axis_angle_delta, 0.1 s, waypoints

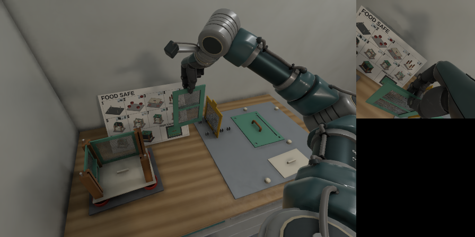R 505 -338 422, 0 -1 -100, 97 -22 0, 0, tips 15 39 124, 24 54 126, 7 55 125, -10 43 56, -22 41 51. Base. Head -33 42. Camera 124 -46 725, 62 -40 -68, -54 -84 0

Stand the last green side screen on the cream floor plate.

position: -0.1 -0.2 0.0; rotation: 0.93 -0.28 -0.22 0.1; gripper: 0.0; thumb: 0.2 1.8 -0.6; index: -0.3 -1.0 -0.4; middle: -0.1 -0.8 -0.4; ring: 0.1 -0.1 0.0; little: 0.0 0.0 0.0
base: 0.7 2.1 -0.4
head: 0.1 0.0
